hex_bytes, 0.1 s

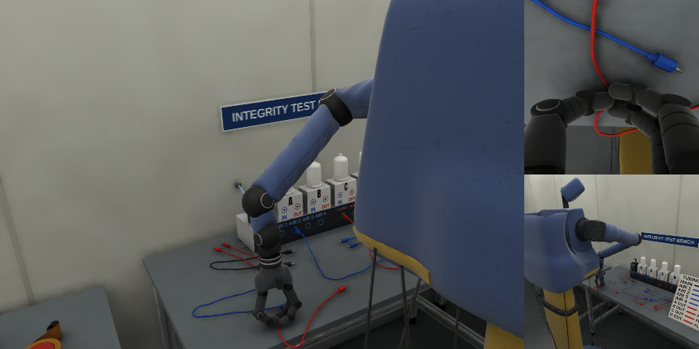R -2 793 1008, 7 99 -13, 90 0 43, 0, tips 0 -9 160, 15 5 160, -15 5 162. Base. Camera 799, -2 32 95, 100 6 0

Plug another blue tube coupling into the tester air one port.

800800800800800800FFF800800800800800800800800800800800800
